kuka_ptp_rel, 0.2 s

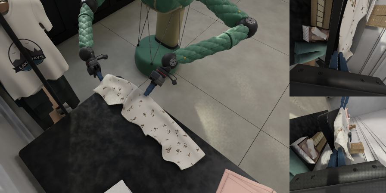R joints 72 2 -75 59 122 -26 33, 970 356 832, 24 94 -23, 5 22 97, 3. L joints 74 77 -79 102 48 -37 -45, 873 593 850, 85 0 -53, 53 0 85, 4. Torso joints 490. Camera 1302 956 1680, -41 -36 -84, -68 74 2

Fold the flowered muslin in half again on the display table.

R: PTP_REL {A1 1.34, A2 0.68, A3 -2.96, A4 1.48, A5 -1.67, A6 3.86, A7 4.54}
R: GRIP(1.7)
L: PTP_REL {A1 0.29, A2 -0.70, A3 0.10, A4 -1.27, A5 0.93, A6 0.07, A7 -1.14}
L: GRIP(2.3)
